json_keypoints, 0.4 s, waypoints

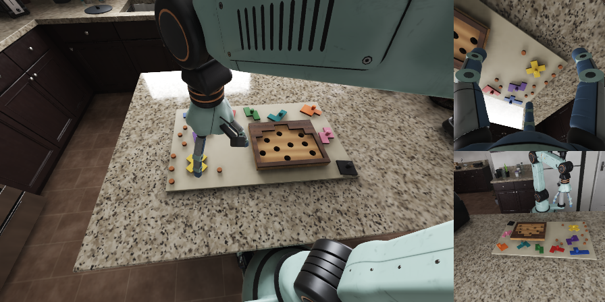R 274 210 226, 0 0 -100, 0 100 0, 142, tips 0 -82 147, 71 41 147, -71 41 147. Base. Camera 44 202 554, 54 -6 -84, -11 -99 0
{"arm": {"points": [274.1, 210.3, 345.9, 274.1, 129.2, 225.9, 274.1, 291.3, 225.9], "thumb": [0.0, -81.8, 146.7], "index": [70.7, 40.7, 146.7], "middle": [-70.7, 40.7, 146.7]}, "base": [0.0, 0.0, 0.000]}

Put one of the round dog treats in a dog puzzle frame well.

{"arm": {"points": [275.2, 229.3, 335.9, 275.3, 155.0, 215.8, 275.3, 303.7, 215.9], "thumb": [0.0, -69.8, 146.7], "index": [60.7, 34.7, 146.7], "middle": [-60.7, 34.7, 146.7]}, "base": [0.2, 0.1, 0.000]}
